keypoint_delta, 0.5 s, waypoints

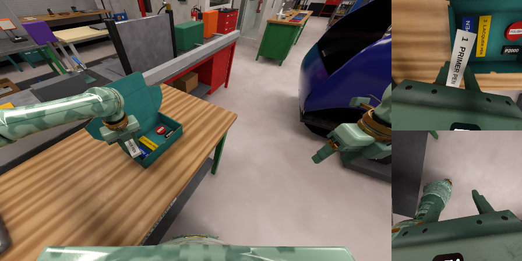R 382 329 187, 1 100 1, 100 -1 -1, 70. L -253 430 301, 0 100 -2, 78 1 62, 33. Base. Head 0 48. Camera 561, 0 75 66, 100 0 0

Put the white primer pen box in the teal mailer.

R500500500500500500500500500 L555530627490498508517500497 B500500500
